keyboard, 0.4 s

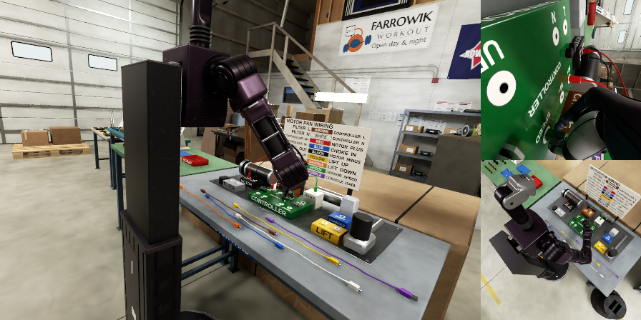R 277 407 1034, 61 69 39, -53 -1 85, 3, tips 11 29 104, 13 52 106, 6 37 53, -9 36 47, -18 35 43. Base. Camera 463, 2 24 97, 100 -8 0

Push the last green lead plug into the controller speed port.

> a25 r53 s16 k3 e6 j5 z11 thumb 1 -7 1 index -1 8 0 middle 0 -1 5 ring 0 -2 5 little 0 -1 4
